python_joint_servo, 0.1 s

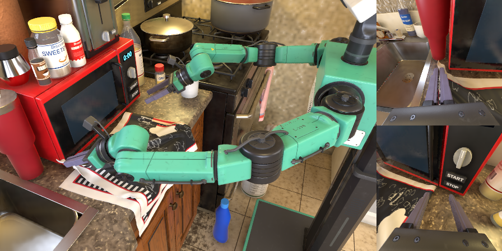R joints 76 8 -66 61 -141 49 32, 674 102 73, 78 34 -52, 39 -92 0, 51. L joints 87 60 -95 43 -70 25 -18, 700 489 82, 86 14 -50, 16 -99 0, 3. Torso joints 709. Camera 202 842 622, 31 -72 -62, -92 -39 0
right.servo_j([1.327, 0.132, -1.144, 1.059, -2.468, 0.854, 0.564])
right.gripper.move(0.051)
left.servo_j([1.518, 1.043, -1.651, 0.756, -1.224, 0.429, -0.313])
left.gripper.move(0.003)
torso.move(0.709)

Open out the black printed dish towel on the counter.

right.servo_j([1.327, 0.133, -1.144, 1.060, -2.469, 0.855, 0.565])
left.servo_j([1.441, 0.999, -1.623, 0.676, -1.160, 0.434, -0.382])
left.gripper.move(0.006)
